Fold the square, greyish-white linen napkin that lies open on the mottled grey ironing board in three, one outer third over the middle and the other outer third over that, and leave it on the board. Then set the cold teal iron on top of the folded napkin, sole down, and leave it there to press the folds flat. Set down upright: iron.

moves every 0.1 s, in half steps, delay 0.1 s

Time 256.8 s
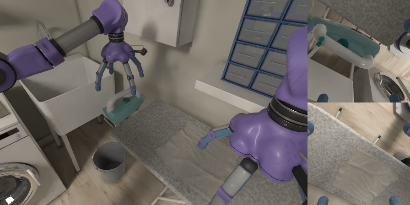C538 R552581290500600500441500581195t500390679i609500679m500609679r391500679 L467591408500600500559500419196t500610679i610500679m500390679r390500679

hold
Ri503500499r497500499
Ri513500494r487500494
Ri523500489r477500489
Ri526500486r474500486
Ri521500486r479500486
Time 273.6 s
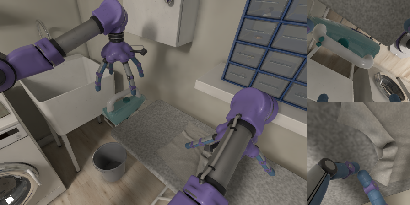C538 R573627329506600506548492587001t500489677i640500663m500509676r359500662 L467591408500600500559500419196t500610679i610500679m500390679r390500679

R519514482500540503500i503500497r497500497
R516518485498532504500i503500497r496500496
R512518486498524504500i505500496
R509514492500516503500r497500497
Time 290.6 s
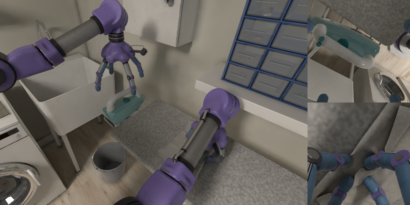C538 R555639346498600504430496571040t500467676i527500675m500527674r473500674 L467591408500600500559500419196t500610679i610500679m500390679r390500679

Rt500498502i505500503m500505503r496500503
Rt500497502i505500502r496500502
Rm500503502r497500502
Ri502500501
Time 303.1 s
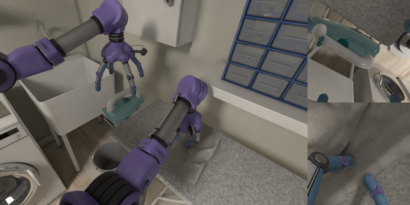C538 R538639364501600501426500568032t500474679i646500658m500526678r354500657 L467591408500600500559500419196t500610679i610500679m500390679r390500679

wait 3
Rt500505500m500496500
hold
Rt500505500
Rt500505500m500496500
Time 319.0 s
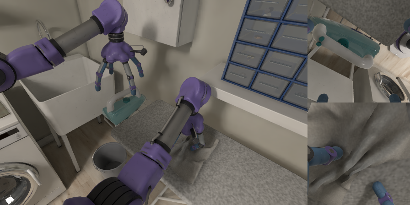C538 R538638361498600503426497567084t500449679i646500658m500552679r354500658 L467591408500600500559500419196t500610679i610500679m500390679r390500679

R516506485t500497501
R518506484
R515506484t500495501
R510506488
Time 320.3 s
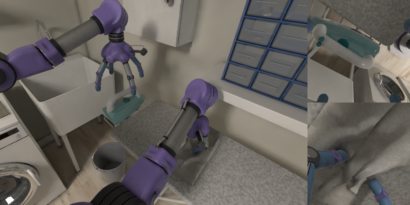C538 R542637358499600503426497567060t500460679i646500658m500540679r354500658 L467591408500600500559500419196t500610679i610500679m500390679r390500679

R499484501499500499500t500513500m500487500
R497486503t500506498i499500500m500492497r501500501
R494490505499500499500t500503499i500500499m500497499r499500500
R493494507t500506498i499500500m500492497r501500501
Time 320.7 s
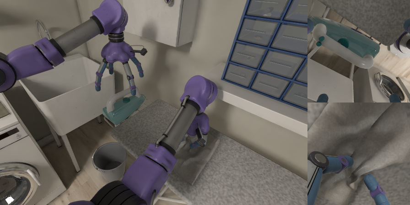C538 R541634358500600503426498567033t500473678i644500658m500526678r354500658 L467591408500600500559500419196t500610679i610500679m500390679r390500679

R493494507499500499500t500512495i496500503m500484493r505500504
R493494507t500499501i499500502m500501501r504500503
R491494508499500499500t500495502i501500500m500506503r495500496
R493500507t500494503i503500498r495500496
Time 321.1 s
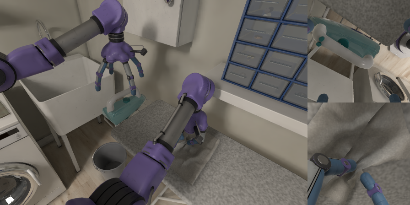C538 R540633359500600502426499567022t500478677i644500659m500519676r362500664 L467591408500600500559500419196t500610679i610500679m500390679r390500679

R496514504
R499526501i502500498r496500496
R500528500i501500499
R500520500r497500497
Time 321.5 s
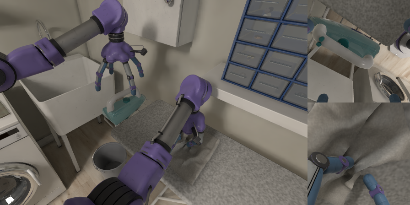C538 R539637360501600502426499567031t500474679i645500659m500525678r357500661 L467591408500600500559500419196t500610679i610500679m500390679r390500679

Ri502500498r497500497
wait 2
Rr497500497
hold
R501504499r497500497
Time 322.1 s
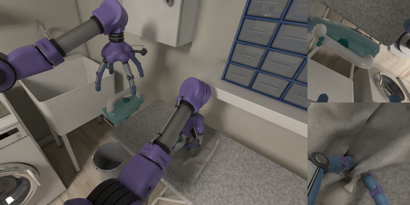C538 R539638360501600502426499567031t500474679i644500659m500525678r359500662 L467591408500600500559500419196t500610679i610500679m500390679r390500679

R501506499r497500497
R500508500r497500497
R499508501r494500494
R499508501499500501500
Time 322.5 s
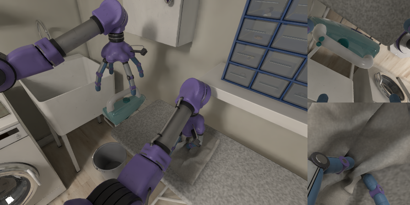C538 R540639360501600502426500567029t500476678i644500659m500525678r361500664 L467591408500600500559500419196t500610679i610500679m500390679r390500679

hold
Rt500498501
Rm499501501
hold
Rt500498502
hold
Rt500503501i502500498m499496501
Rt500504500
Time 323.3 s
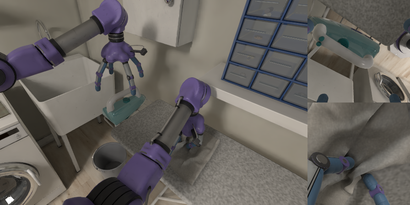C538 R540639360501600501426500567029t500476679i644500659m501525679r360500663 L467591408500600500559500419196t500610679i610500679m500390679r390500679

R497508500t500505500m499495500
Rt500499500m500494500
Rt500498500m500494500
R499506499m500494500
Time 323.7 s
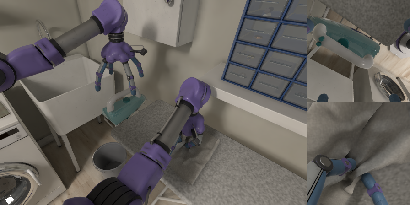C538 R539639360501600501426500567020t500480679i643500660m500519679r360500663 L467591408500600500559500419196t500610679i610500679m500390679r390500679

Rm500494500
Rm500494500
Rm500495500
R501508499m500495500
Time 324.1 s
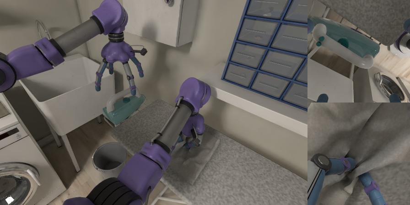C538 R539639360500600501426499567013t500478679i643500660m500511679r360500663 L467591408500600500559500419196t500610679i610500679m500390679r390500679

Rm500494501
Rm500494502
R500508497t500501500m500494500
Rt500509496i500500499m499488491r496500497
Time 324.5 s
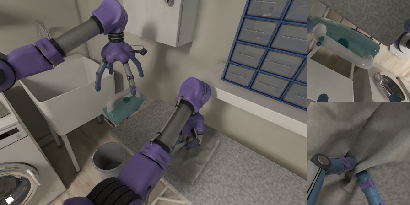C538 R539639360500600501426499567007t500478679i643500660m501504680r360500663 L467591408500600500559500419196t500610679i610500679m500390679r390500679

R500508497t500517491i497500503m500477483r499500500
Rt500519489i494500505m500474480r504500503
Ri493500505r509500507
R500506497i492500506r508500506
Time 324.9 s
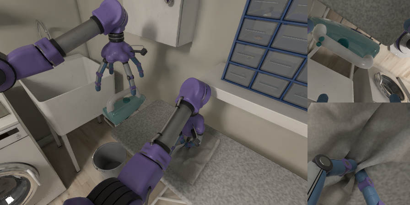C538 R539639360500600501426500567000t500482677i638500664m500500678r363500665 L467591408500600500559500419196t500610679i610500679m500390679r390500679

Ri492500505r504500503
Ri492500505r502500501
R500508500
Ri493500504
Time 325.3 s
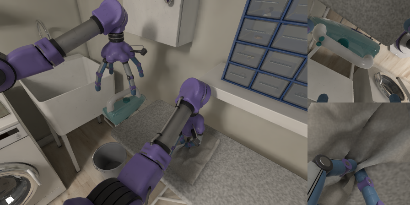C538 R539639360500600501426500567000t500482677i629500671m500500678r370500671 L467591408500600500559500419196t500610679i610500679m500390679r390500679

Ri494500503r504500502
Rr506500503
Ri496500502r506500503
R500506497i496500502r506500503
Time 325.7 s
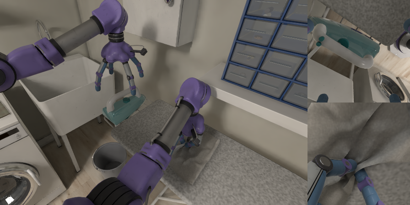C538 R539639360500600501426500567000t500482677i622500675m500500678r374500672 L467591408500600500559500419196t500610679i610500679m500390679r390500679

Ri496500502r506500503
Rr506500503
Ri498500501
Rr503500501
